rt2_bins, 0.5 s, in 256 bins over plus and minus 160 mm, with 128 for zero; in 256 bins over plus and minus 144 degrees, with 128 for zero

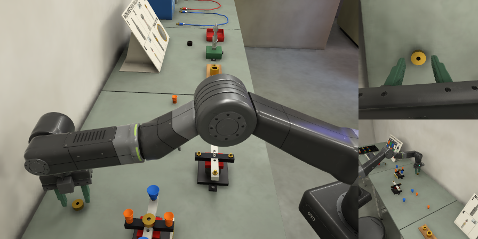R 762 -281 886, 0 0 -100, -99 12 0, 47. Base. Camera 656 263 1522, -25 -75 -61, -95 31 0

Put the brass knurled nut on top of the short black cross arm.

0 128 128 114 128 128 128 145 128 128 128
